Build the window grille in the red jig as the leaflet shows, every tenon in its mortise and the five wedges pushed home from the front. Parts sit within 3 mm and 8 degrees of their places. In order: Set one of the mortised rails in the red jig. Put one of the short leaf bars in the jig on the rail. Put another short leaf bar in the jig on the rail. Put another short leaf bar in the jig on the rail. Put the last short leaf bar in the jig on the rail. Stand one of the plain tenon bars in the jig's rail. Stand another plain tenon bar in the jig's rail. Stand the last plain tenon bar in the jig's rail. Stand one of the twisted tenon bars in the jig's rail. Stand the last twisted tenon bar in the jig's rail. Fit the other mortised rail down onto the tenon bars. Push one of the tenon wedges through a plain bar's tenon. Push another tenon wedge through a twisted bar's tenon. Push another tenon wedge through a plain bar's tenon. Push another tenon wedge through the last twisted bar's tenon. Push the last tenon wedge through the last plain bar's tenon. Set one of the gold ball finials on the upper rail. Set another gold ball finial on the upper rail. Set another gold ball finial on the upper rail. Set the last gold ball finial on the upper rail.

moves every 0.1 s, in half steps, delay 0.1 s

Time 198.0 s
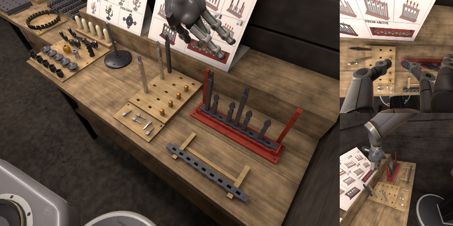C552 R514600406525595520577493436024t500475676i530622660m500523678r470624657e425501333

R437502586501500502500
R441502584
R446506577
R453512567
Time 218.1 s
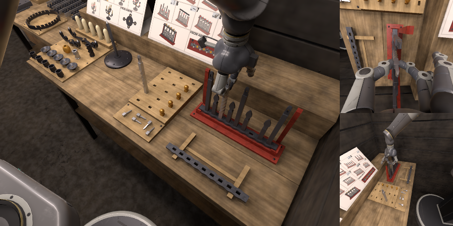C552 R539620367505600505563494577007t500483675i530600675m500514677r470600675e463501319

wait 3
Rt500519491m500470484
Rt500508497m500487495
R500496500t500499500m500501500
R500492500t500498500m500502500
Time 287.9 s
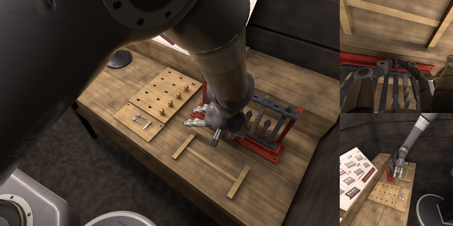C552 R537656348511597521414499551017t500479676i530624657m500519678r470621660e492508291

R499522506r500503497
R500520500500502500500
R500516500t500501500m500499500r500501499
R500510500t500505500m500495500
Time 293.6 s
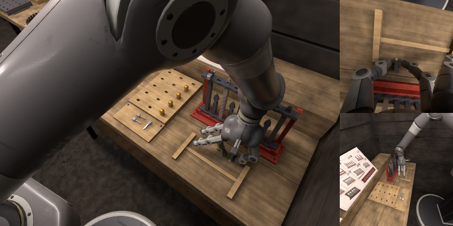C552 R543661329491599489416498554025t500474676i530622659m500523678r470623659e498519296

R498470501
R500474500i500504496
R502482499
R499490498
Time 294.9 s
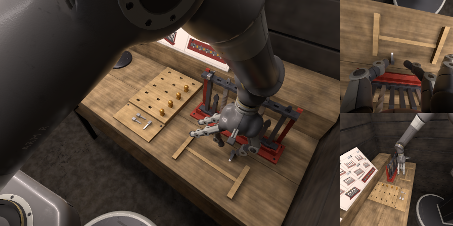C552 R540651332493599491416499554038t500468676i530622659m500530678r470623659e492511295

R466514541510502490500t500471499m500528499
R483524521t500477499m500521499
R496532505m500512500
R503528500
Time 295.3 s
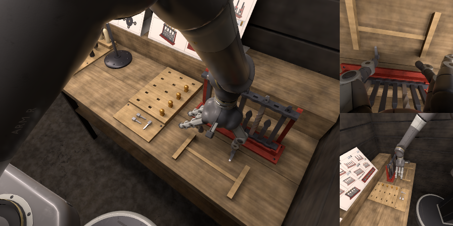C552 R532654343501600500417501556108t500434676i530622659m500566678r470623659e489509299

R500516500t500497500
R499506498
hold
hold
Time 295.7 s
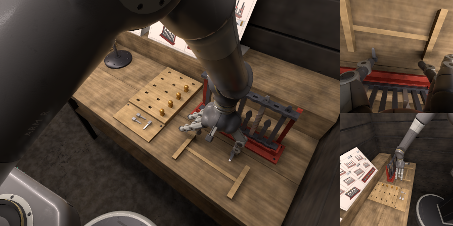C552 R532658343500600500417500556119t500428676i530622659m500570678r470623659e490511300

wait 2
R500502500
R500504500
R500504500
R500504500
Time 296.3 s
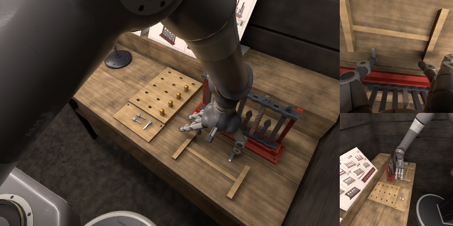C552 R532659343500600500417500556120t500427676i530622659m500570678r470623659e491512300

hold
R498504501
R498504501
R500500500
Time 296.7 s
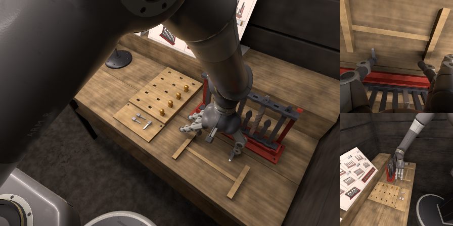C552 R532659343500600500417500556119t500427676i530622659m500570678r470623659e491512300

Rm500502499
hold
Rm500501500
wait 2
R502502499t500501500m500501500
R503504498
R508504494
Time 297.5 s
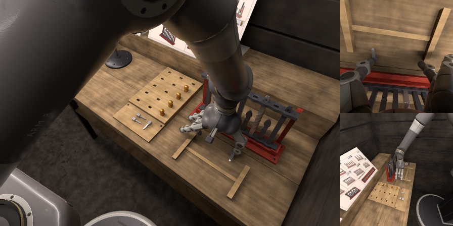C552 R532659343500600500417500556120t500427676i530622659m500570678r470623659e491512300

R511504491
R514504492
R514500492
R510490493
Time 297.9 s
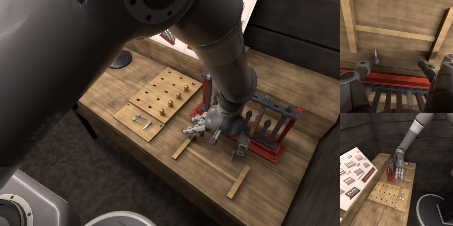C552 R535660341500600500417500556120t500428676i530622659m500571678r470623659e492513299

R508478494
R505474496
R505476496
R503482498
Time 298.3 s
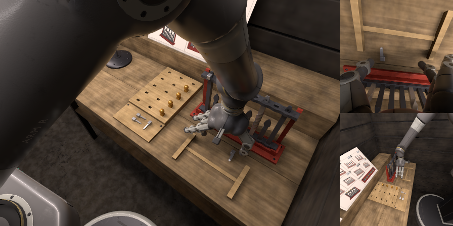C552 R536656340500600500417500556120t500428676i530622659m500571678r470623659e492511297

R503488498
R502494499
hold
hold
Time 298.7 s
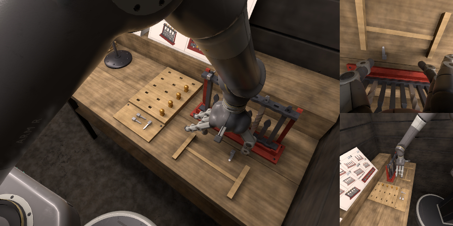C552 R537654339500600500417500556120t500428676i530622659m500571678r470623659e491510296

R514502489500502500500
R531504478
R550506464500502500500
R560506456499502498500
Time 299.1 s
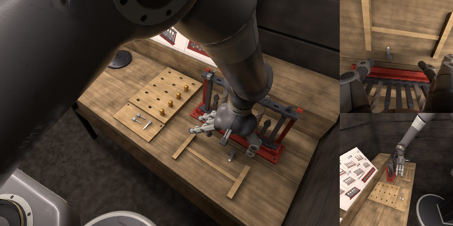C552 R542654336500600500418500557120t500428676i530622659m500571678r470623659e492511295

R560506456499504498500
R550510464
R533518477
R515526491500500497500
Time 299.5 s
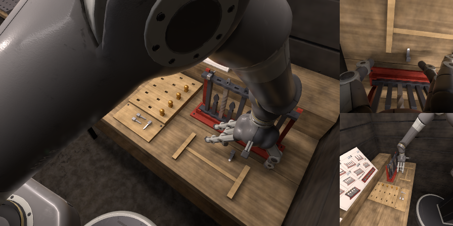C552 R553656328501600499419501558120t500428676i530622659m500571678r470623659e498515290

R503524498
R502518499
R506510495
R508502494
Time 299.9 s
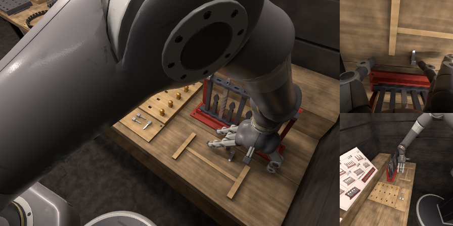C552 R555661327502600499419502558120t500428676i530622659m500571678r470623659e500519290

R508496494
R506496495
R508496494
R508494494
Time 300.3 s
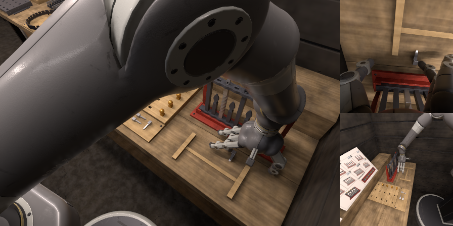C552 R557661325502600500419502558120t500428676i530622659m500571678r470623659e501519289

R508494494
R506494495
R506496495
R508494494
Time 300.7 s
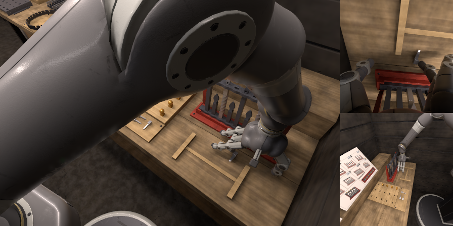C552 R559659324502600500419502558120t500428676i530622659m500571678r470623659e501519288

R506494495
R506490495
R505480496
R503472498
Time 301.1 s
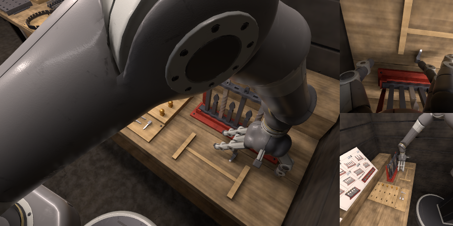C552 R560657323502600500419502558120t500428676i530622659m500571678r470623659e501519287

R500476497
R499486498
R500494500
R500498500
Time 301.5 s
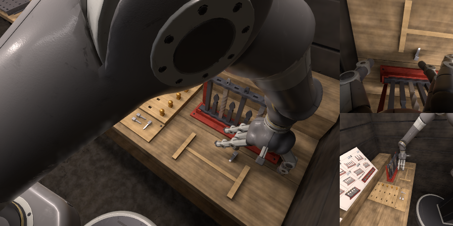C552 R560653323502600500419502558120t500428676i530622659m500571678r470623659e499516286

hold
hold
R487500510
R470502520501502502500
R451504535501504502500
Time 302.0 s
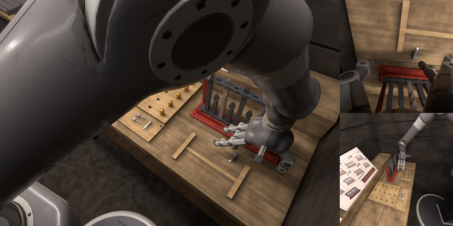C552 R559653323502600500419502559120t500428676i530622659m500571678r470623659e499515286

R440504546
R433504551500504503500
R433504551500504503500
R435504547501504502500
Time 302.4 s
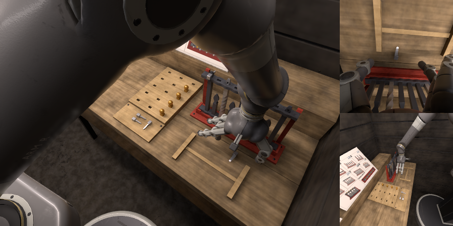C552 R545654334500600500421500561120t500428676i530622659m500571678r470623659e495512292

R442504542501504502500
R460512530
R482518516
R494518505
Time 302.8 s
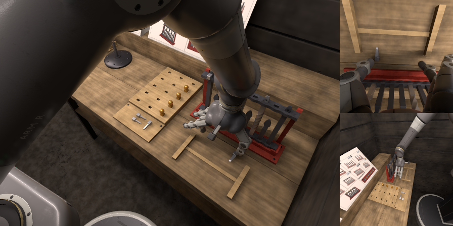C552 R534656342500600500422500563120t500428676i530622659m500571678r470623659e491511298

R498512501
hold
hold
R502500499
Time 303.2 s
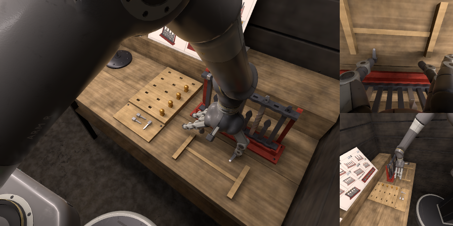C552 R534658342500600500422499563120t500428676i530622659m500571678r470623659e492512299

hold
hold
R500502500
R502504499
R502506499
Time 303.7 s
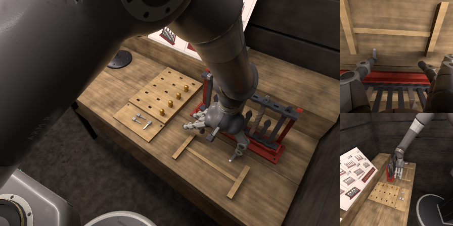C552 R534658342499600500422499563120t500428676i530622659m500571678r470623659e492512299

R502506499
R500506500
R498506501t500499500
R500500500
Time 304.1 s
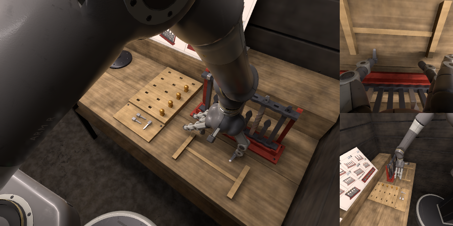C552 R535659342500600500422500563120t500428676i530622659m500571678r470623659e492513299

hold
hold
hold
hold
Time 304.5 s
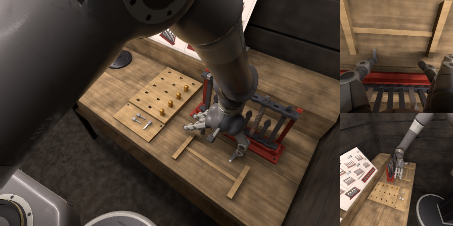C552 R535659342500600500422500563121t500427676i530622659m500571678r470623659e492513299

hold
hold
Rt500501501
R500504500
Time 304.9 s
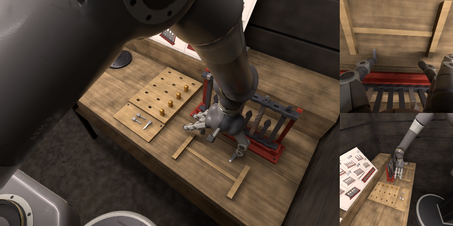C552 R535659342500600500422500563121t500427676i530622659m500571678r470623659e492513299

hold
R500502497
R502504496
R504504495
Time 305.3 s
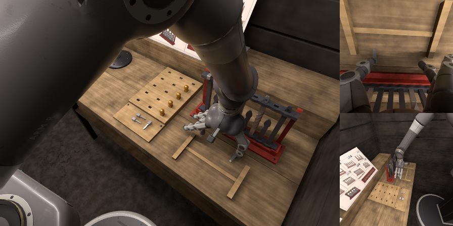C552 R535659342500600500422500563121t500427676i530622659m500571678r470623659e492513299

R502502496
R502502496t500502500
R502504496
R502504496
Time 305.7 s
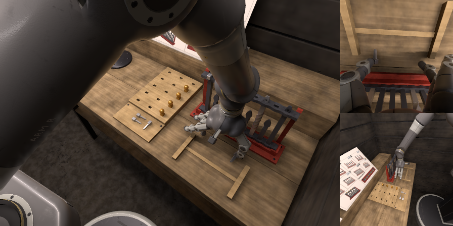C552 R536660341500600500422500563121t500427676i530622659m500571678r470623659e493513299

R502502496
R503502498
R503504498
R505502496t500501500
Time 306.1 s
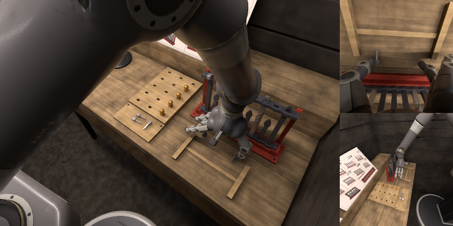C552 R536660340500600500422500563120t500427676i530622659m500571678r470623659e493514298

hold
R502500499t500499500
Rt500499500
hold
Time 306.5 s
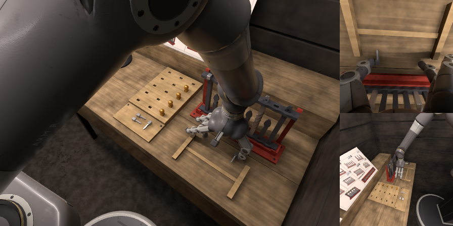C552 R537661339499600500422499563120t500428676i530622659m500571678r470623659e494514298

hold
R502492499
R506478495t500501500i500503497m500499500r500502498
R511474489t500509500m500491500
R519482483t500512500m500488500
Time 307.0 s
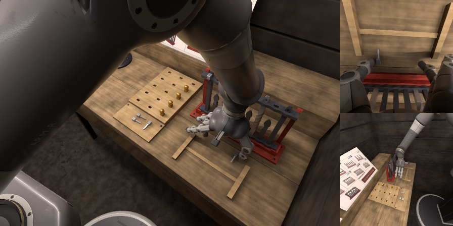C552 R537659339500600500422499563120t500428676i530622659m500571678r470623659e493513297

R525490480i500503497m500488500
R530494480501502502500t500507500m500488500
R527496479t500504500m500488500
R521496481t500505500m500488500
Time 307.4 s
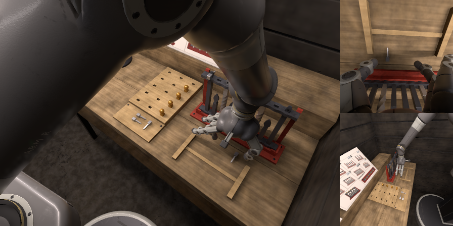C552 R543656335499600501423499563096t500438676i530621660m500558678r470622660e495512293

R517496487t500507500m500488500
R511498491t500509500m500488500
R506498495t500509500m500488500
Rt500509500m500488500
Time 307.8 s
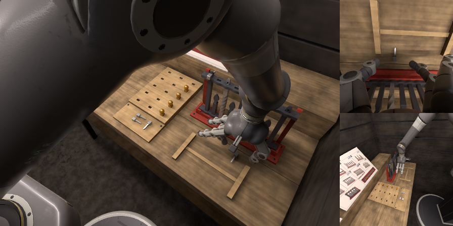C552 R547655332499600501423498563076t500444676i530621661m500543678r470622660e496513290

Rt500511500m500488500
Rt500512500m500488500
Rt500512500m500488500
Rt500512500m500495500
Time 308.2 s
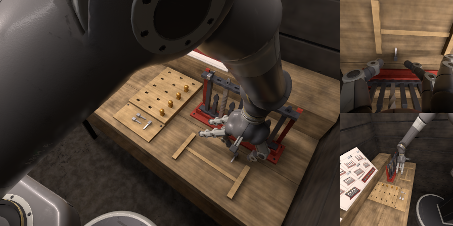C552 R547655332499600501423498563055t500453676i530621661m500531678r470622660e496513290

Rt500513500m500495500
Rt500513500m500497500
Rt500513500
Rt500503499i500503497m500494499r500502498
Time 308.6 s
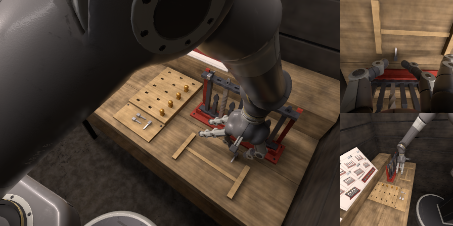C552 R547655332499600501423498563030t500469676i530621661m500522678r470622660e496513290

Rt500504498i500499500m500490497r500499501
Rt500502499i500504496m500498499r500503497
Rt500506499i500504497m500497499r500502498
Rt500502501i500507494m500506502r500504496
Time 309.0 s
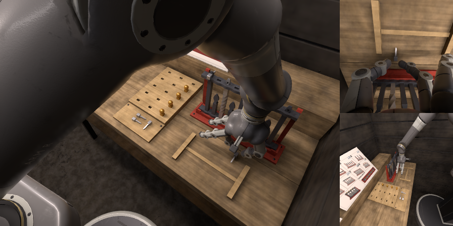C552 R547655332499600501423498563016t500475675i530617663m500515676r470621661e496513290

Rt500499500m500501500r500503497
R500504500t500500501i500503497m500504501r500505496
R498516501r500503497
R498526501r500505496
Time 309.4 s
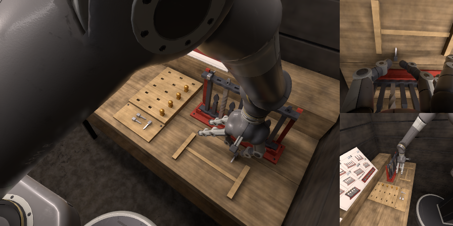C552 R547655332499600501423498563018t500477675i530624658m500518677r470621661e496513290

R498526501r500502498
R500520500t500505500m500496500
R499512498t500505500
R500506500t500505500
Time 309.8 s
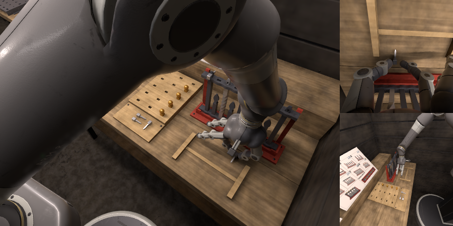C552 R546660332499600501423498563018t500478676i530624657m500519678r470624657e498517292

R500504500t500505500m500496500
Rt500505500m500496501
R500502500t500501500m500499500
Rt500503498i500497502m500495497r500497502
